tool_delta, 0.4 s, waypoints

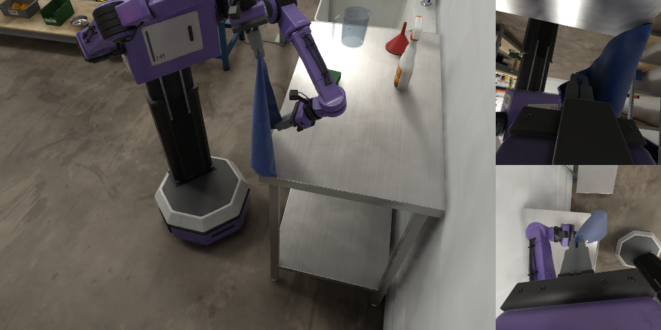R -2 628 924, 26 91 -32, -96 27 0, 3. L 56 913 932, -73 65 23, -29 1 -96, 6. Camera 1951, -4 77 64, 100 5 0

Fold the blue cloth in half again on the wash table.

R504494509506489525497 L520484451495519497494
